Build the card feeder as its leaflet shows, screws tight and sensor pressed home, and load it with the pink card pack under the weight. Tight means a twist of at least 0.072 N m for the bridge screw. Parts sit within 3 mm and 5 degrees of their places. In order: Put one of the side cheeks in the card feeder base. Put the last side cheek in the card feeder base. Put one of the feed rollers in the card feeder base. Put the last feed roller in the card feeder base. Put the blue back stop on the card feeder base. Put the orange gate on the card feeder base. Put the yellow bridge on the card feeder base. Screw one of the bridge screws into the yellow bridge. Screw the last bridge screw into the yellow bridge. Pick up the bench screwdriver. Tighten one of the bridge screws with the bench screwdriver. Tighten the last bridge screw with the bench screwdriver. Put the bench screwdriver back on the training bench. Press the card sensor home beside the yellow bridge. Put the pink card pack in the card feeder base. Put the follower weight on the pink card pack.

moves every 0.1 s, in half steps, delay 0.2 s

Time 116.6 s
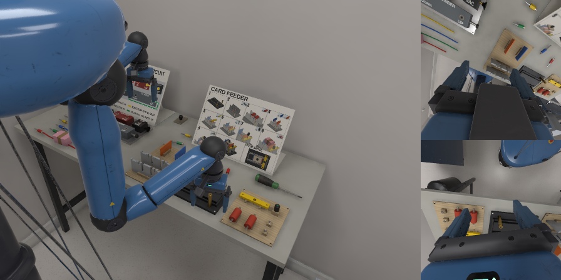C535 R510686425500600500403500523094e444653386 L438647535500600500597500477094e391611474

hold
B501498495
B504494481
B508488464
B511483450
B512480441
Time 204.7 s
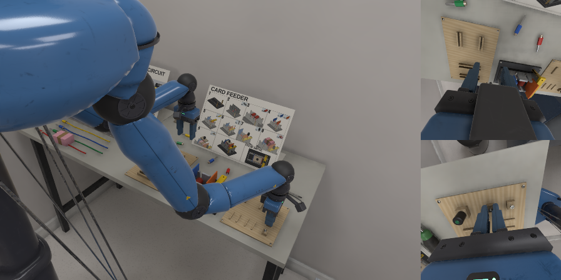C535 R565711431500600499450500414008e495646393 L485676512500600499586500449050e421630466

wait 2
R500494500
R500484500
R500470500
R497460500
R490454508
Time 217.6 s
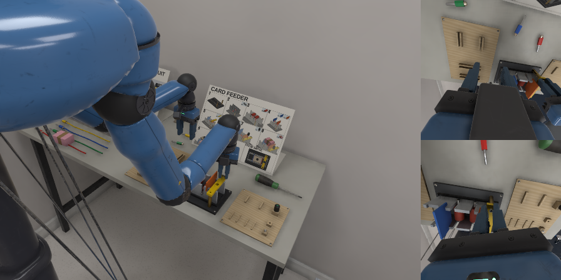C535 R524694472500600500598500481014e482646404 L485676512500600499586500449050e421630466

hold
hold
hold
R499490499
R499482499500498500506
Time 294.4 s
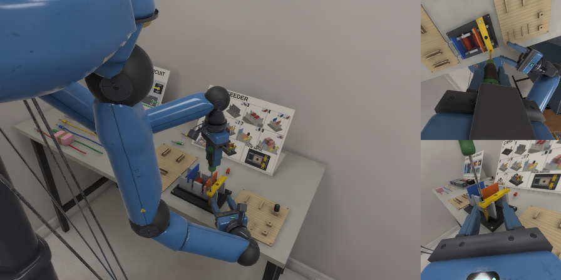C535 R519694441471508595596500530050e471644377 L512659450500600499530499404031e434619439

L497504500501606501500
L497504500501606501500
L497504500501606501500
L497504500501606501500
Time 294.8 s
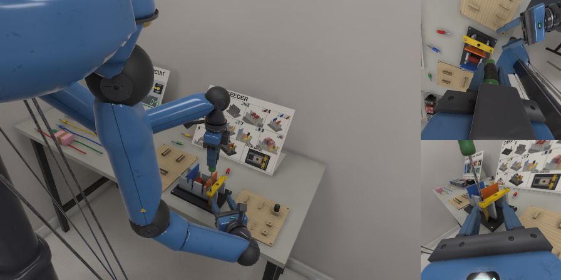C535 R519694441471508595596500530050e471644377 L512659450500600500453500412031e434619439

L497504500501606501500
L497504500500608500500
L497504503500606500500
L497504503500606500500
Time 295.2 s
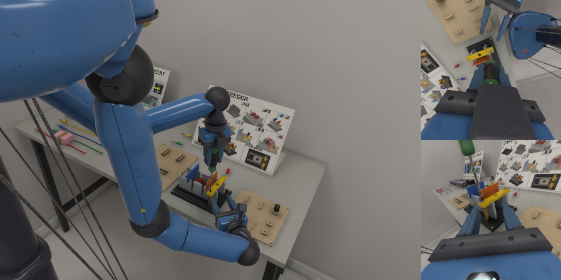C535 R519694441471508595596500530050e471644377 L511659450500600500404500472031e434619439

L499504501503606500500
L497504500503608500500
L499504501500604500500
L499504501500584500500
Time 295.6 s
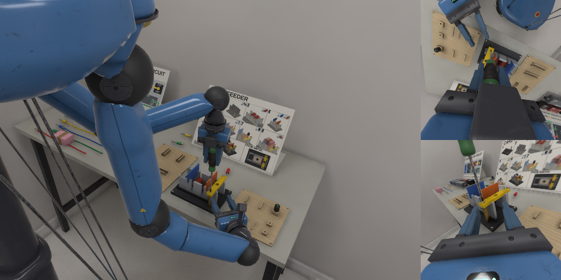C535 R519694441471508595596500530050e471644377 L511659450500600500413500549031e433619439

L499504501500560500500
L499504501500534500500
hold
hold
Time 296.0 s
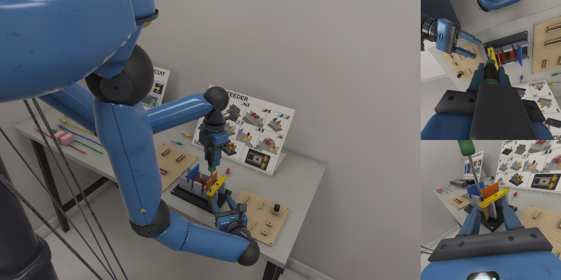C535 R519694441471508595596500530050e471644377 L510659450501600500452501588031e433619439

L500498500
L500494500
L500492500
L500492500501498501500
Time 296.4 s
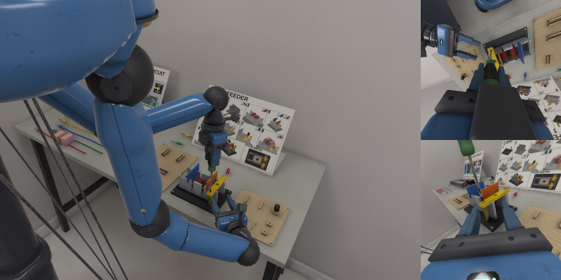C535 R520694441471508595596500530050e471644377 L510659450501600500454500589031e433619439

L500496497501478501500
L500498497500454500500
L501498499500428500500
L500498500500406500500
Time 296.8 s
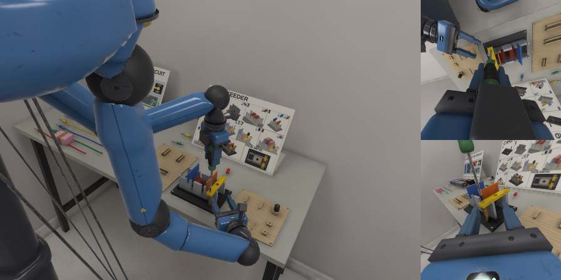C535 R519694441471508595596500530050e471644377 L511658450500600500439500579031e434619439

L500500500500398500500
L500500500500396500500
L501498499500396500500
L501498499500396500500
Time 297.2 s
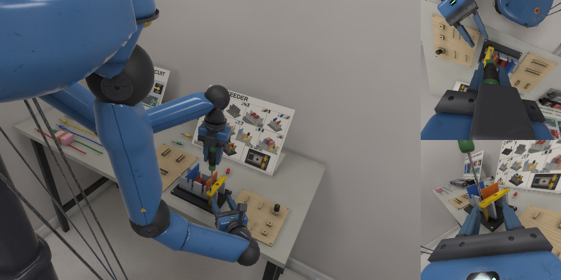C535 R519694441471508595596500530050e471644376 L511658450500600500401500517031e434619439

L501500501500396500500
L501500501500396500500
L501498501500396500500
L500498500500396500500
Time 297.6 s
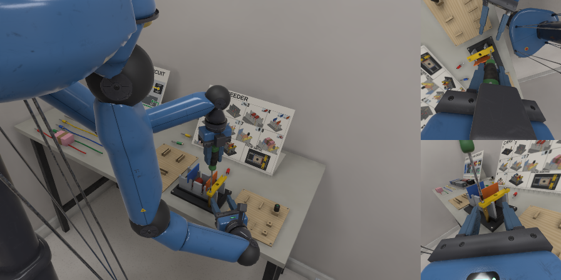C535 R519694441471508595596500530050e471644377 L512658450500600500419500441031e434618439

L499498501500394500500
L499500501500396500500
L499500501500396500500
L500498500500396500500
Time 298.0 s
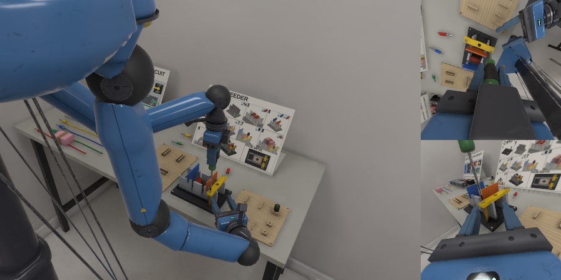C535 R519694441471508595596500530050e471644377 L512658451499600500485500401031e434618439

L499498501500396500500
L499498501500394500500
L499500501500394500500
L497500500500396500500
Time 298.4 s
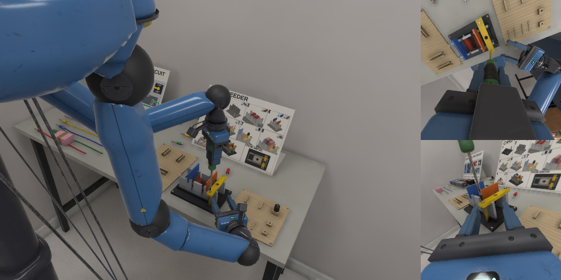C535 R519694441471508595596500530050e471644377 L511658451499600500561500420031e434618440

L497498500500396500500
L499498499500396500500
L499500499500396500500
L499500499500398500500
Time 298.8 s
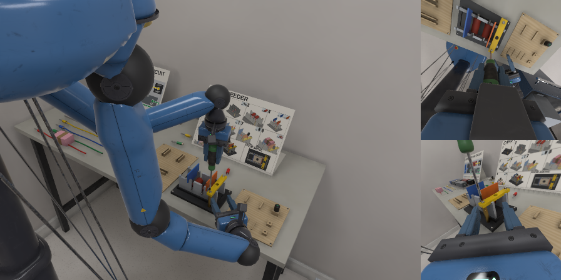C535 R519694441471508595596500530050e471644377 L511658451500600499599500488031e434618440

L500498500500416500500
L500498500500442500500
L499502501501470499500
L497506500501490499500
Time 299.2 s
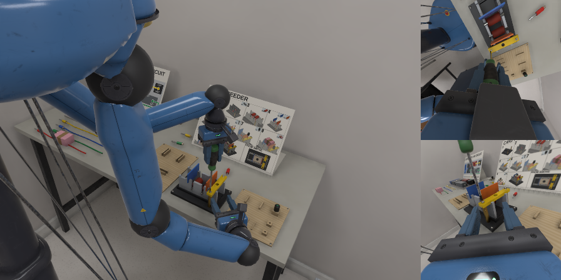C535 R519694441471508595596500530050e471644377 L511658451500600499588500548031e434618440

L499508499500498500500
L500508500499502501500
L499504501500518503500
L499504501501538501500
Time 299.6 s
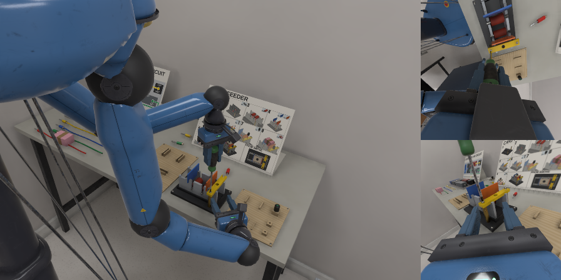C535 R519694441471508595596500530050e471644377 L511659451501600499586500552031e434619440

L499504501501560501500
L499504501501578501500
L499504501501586501500
L499504501501588501500
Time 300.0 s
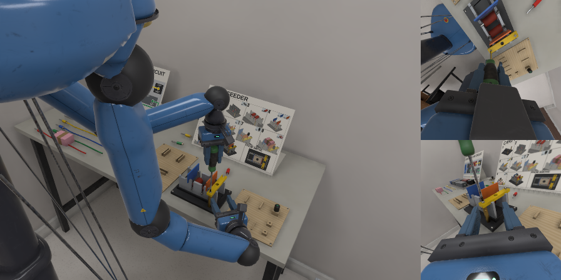C535 R519694441471508595596500530050e471644376 L511659451501600499599499512031e434619440

L499504501501588501500
L499504501501586501500
L500504500501586501500
L500504500501584501500
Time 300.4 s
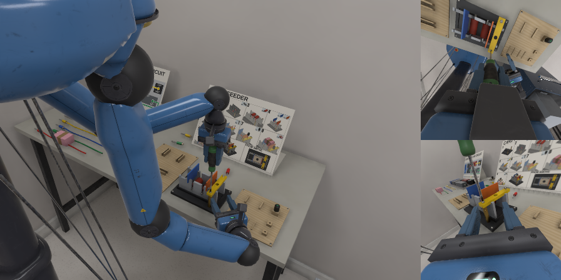C535 R519694441471508595596500530050e471644376 L511659451501600499586499449031e434619440

L499504501501570501500
L499504501501550501500
L499504501501528501500
hold
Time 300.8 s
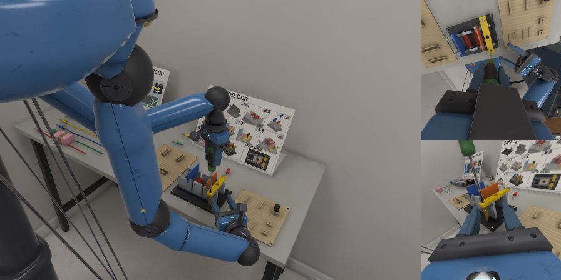C535 R519694441471508595596500530050e471644377 L511659451500600499550499413031e434619440

hold
L499504501501512501500
L499504501501524501500
L499504501501538501500
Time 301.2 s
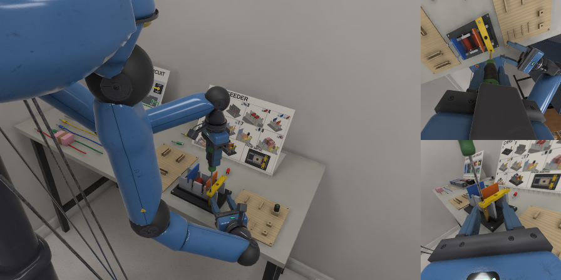C535 R519694441471508595596500530050e471644377 L512659451500600499543499410031e434619439

L499504501501548501500
L499504501501552501500
L499504501501552501500
L499504501501544501500
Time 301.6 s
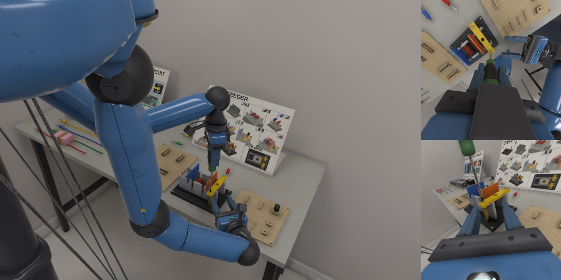C535 R519694441471508595596500530050e471644377 L512659450500600499511499401031e434618440

L499504501501532501500
L499504501501516501500
hold
hold
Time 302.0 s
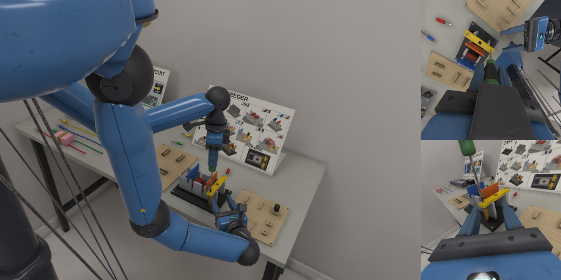C535 R519694441471508595596500530050e471644377 L512659450500600499487499401031e434618439

L499506501501502501490
hold
L499510501
hold
L499512501501512501500
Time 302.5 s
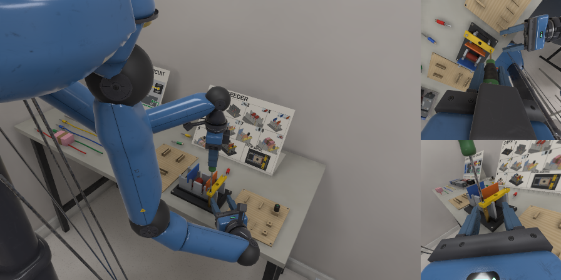C535 R519694441471508595596500530050e471644377 L512659450500600499487499401031e435618439

L499512501500524500500
L499512501500538500500
L497512500501550501500
L497512500501556501500
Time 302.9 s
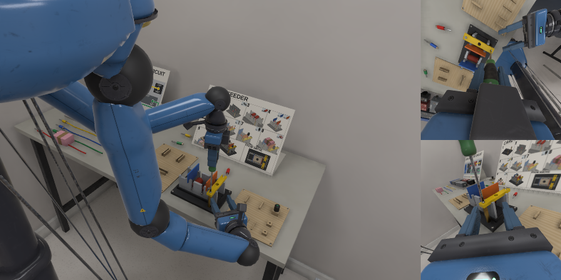C535 R519694441471508595596500530050e472644377 L512659450500600499470499405030e434618440

L499512501501556501500
L499512501500556500500
L497512500500556500500
L497512500500556500500
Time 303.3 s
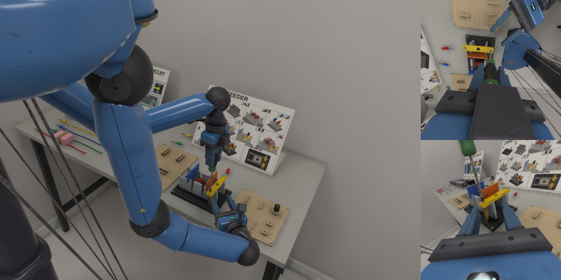C535 R519694441471508595596500530050e472644377 L512660450500600500434500425030e434618439

L499512501501554501500
L499512501501544501500
L499512501501532501500
L499512501500518500500
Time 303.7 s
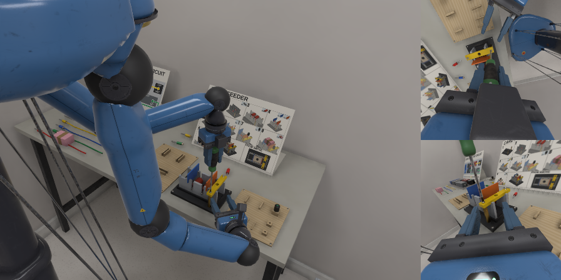C535 R519694441471508595596500530050e471644377 L511660450500600500411500455030e434618439

hold
hold
hold
hold
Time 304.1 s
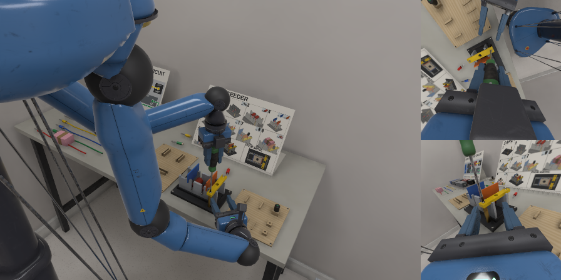C535 R519694441471508595596500530050e471644377 L511660450500600500408500461030e434619439

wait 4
L500512500501512501500
L499512499501524501500
L497512500500538500500
L499512501500548500500
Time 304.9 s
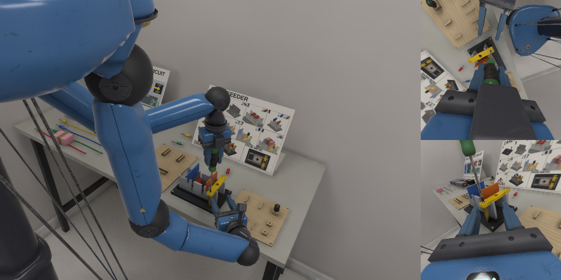C535 R519694441471508595596500530050e471644377 L511660450500600500405500469030e434618439

L499512501500552500500
L499512501500554500500
L499512501500554500500
L499512501501552501500
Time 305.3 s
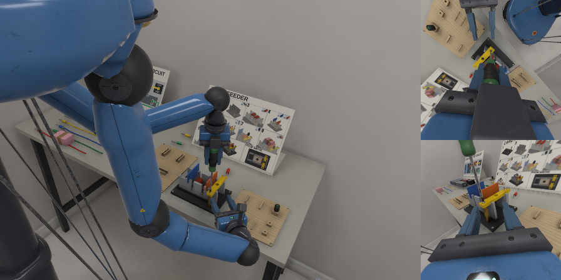C535 R519694441471508595596500530050e471644377 L511660450500600500400500506030e434619439

L497512500501542501500
L497512500500532500500
L499512501500518500500
hold
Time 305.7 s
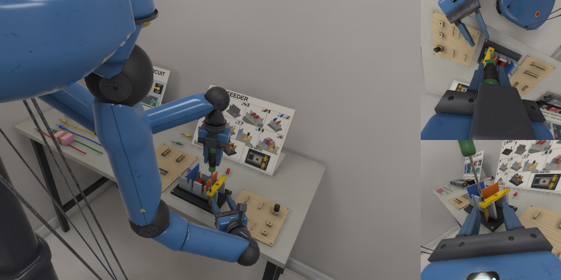C535 R519694441471508595596500530050e471644377 L511660450500600500406500535030e434619439

hold
hold
hold
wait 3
L500504500
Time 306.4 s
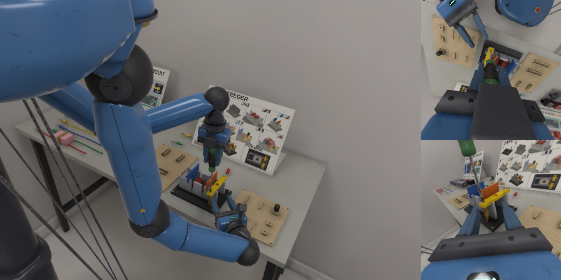C535 R519694441471508595596500530050e471644377 L511660450500600500407500537030e434619439

L500496500
L500486500
L500478503501500501500
L506478514501488501500
L517480529503472500500
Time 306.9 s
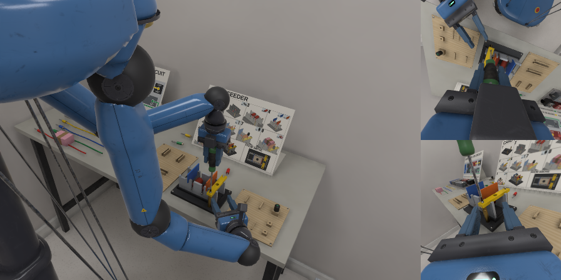C535 R520694441471508595596500530050e471644376 L511659450500600500407500537030e434619439

L525498544500464500500
L535500559500464500500
L540502566500464500500
L537500563501464499500
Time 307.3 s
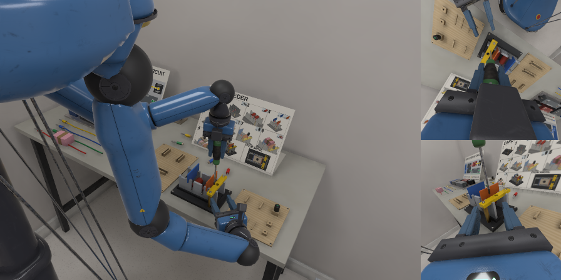C535 R519694441471508595596500530050e471644376 L517657459499600501401499514030e440612444

L529498551501464499500
L520498534501462499500
L509498517501458499500
L502498504500450500500
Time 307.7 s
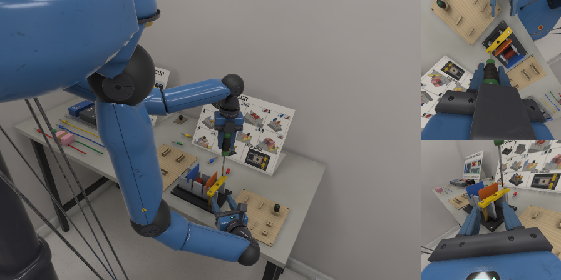C535 R520694441471508595596500530050e471644377 L524657471499600501401499486030e446601450

L500500500500430500500
L501500501500412500500
L501498501500404500500
L501498501500402500500
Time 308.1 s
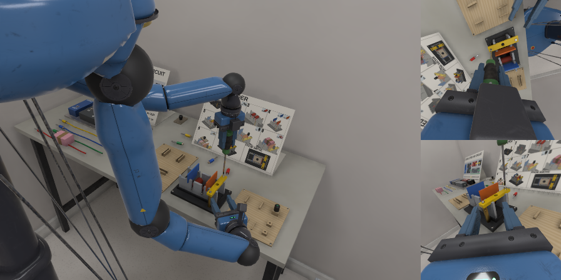C535 R519694441471508595596500530050e471644376 L524657471499600501421500438030e447600451

L500498500500402500500
L499498499500400500500
L497498500500400500500
L499500501500402500500
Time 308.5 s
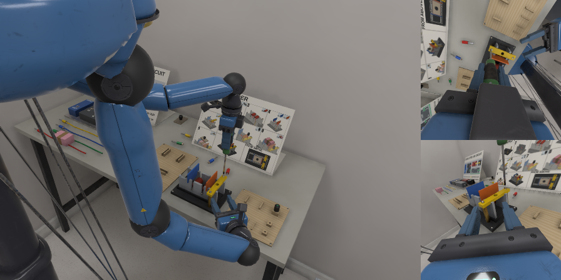C535 R519694441471508595596500530050e471644377 L524657472499600500485500401030e447600451

L499500501500402500500
L499498501500400500500
L499498501500400500500
L499498499500400500500
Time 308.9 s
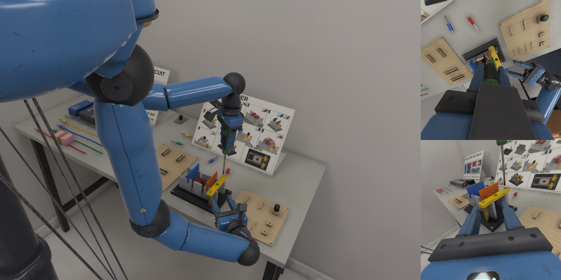C535 R519694441471508595596500530050e471644377 L524657472499600500557500418030e447600451

L499500499501400499500
L497500500501402499500
L497498500500402500500
L499500499500400500500
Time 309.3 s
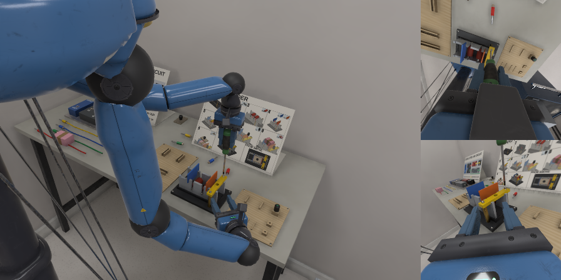C535 R519694441471508595596500530050e471644377 L524657472500600500598500479030e446601451

L500500500500400500500
L499500499500402500500
L499498499500402500500
L499498499500400500500
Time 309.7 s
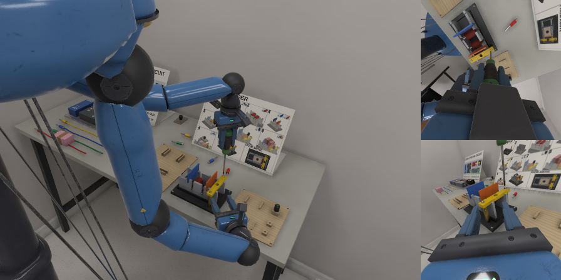C535 R519694441471508595596500530050e471644377 L523657472500600500586500552030e446601451

L499498499500400500500
L499500499500404500500
L499500499500422500500
L501498499501444499500
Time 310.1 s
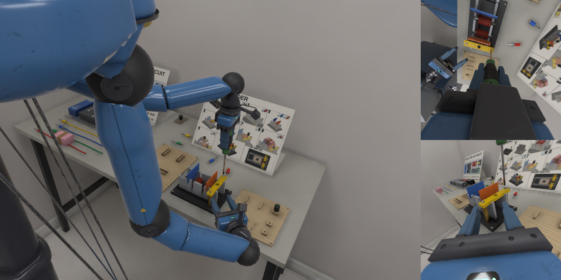C535 R519694441471508595596500530050e471644377 L523657472500600500528500596030e446601451

L500498500501470499500
hold
hold
L500498500500500500500
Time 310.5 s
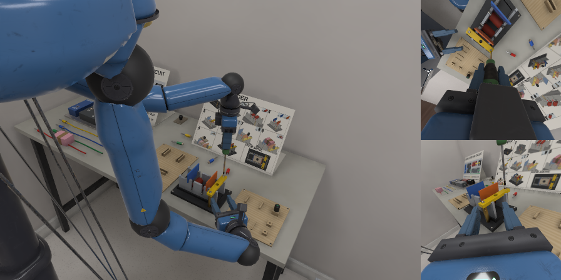C535 R519694441471508595596500530050e471644377 L523657472501600500501500600030e446602451

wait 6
L501502499
L501504499
L501506499
L499508499
